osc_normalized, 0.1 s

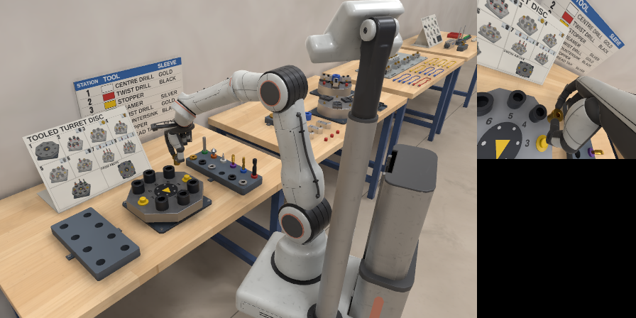R 641 -207 140, -2 -1 -100, 78 -62 -1, 13, tips 24 43 155, 28 91 156, 9 64 89, -14 61 80, -31 60 72. Base. Camera -132 803 855, 39 -78 -50, -89 -45 1

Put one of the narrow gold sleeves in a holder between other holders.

[0.088, 0.094, 0.022, 0.003, -0.005, 0.105, 1.00, 0.000, 0.000, 0.000, 0.000, 0.000, 0.000, 0.000, 0.000, 0.000, 0.000, 0.000, 0.000, 0.000, 0.000, 0.000, 0.000, 0.000, 0.000]
